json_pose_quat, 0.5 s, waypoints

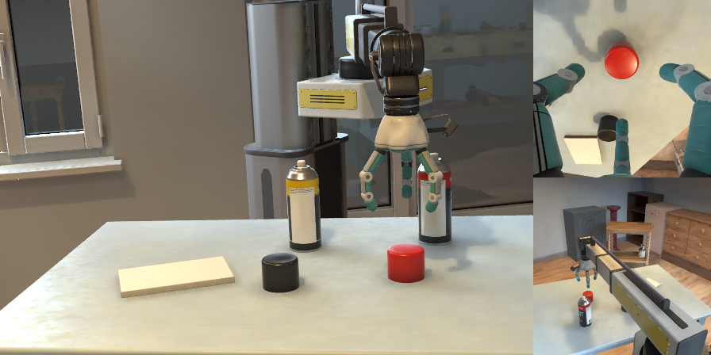R 458 -604 947, 0 0 -100, 35 -94 0, 94, tips 0 -55 147, 48 27 147, -48 27 147. Camera 1058 -1769 1299, -59 77 -23, 80 60 -6
{"arm": {"position": [0.458, -0.604, 0.947], "rotation": [0.001, 0.984, 0.176, -0.001], "gripper": 0.094, "thumb": [0.000, -0.055, 0.147], "index": [0.048, 0.027, 0.147], "middle": [-0.048, 0.027, 0.147]}}

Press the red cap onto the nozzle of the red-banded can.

{"arm": {"position": [0.458, -0.604, 0.887]}}
